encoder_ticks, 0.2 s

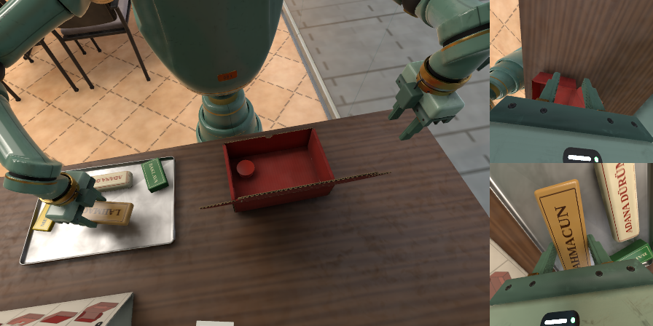R joints 44 71 -56 99 100 -92 -16, 412 -439 870, 0 0 -100, -93 38 0, 58. L joints 77 42 -58 88 131 -142 -3, 521 285 1041, -4 1 -100, 99 -14 -4, 43. Torso joints 357. Base. Camera 750 -112 1482, -49 11 -86, 31 95 -5
2552,2859,1416,3173,3188,996,1870,58,2919,2530,1393,3046,3538,428,2011,43,357,0,0,2048

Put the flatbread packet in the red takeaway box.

2579,2855,1413,3229,3208,946,1930,54,2919,2530,1393,3046,3538,428,2011,43,357,0,0,2048
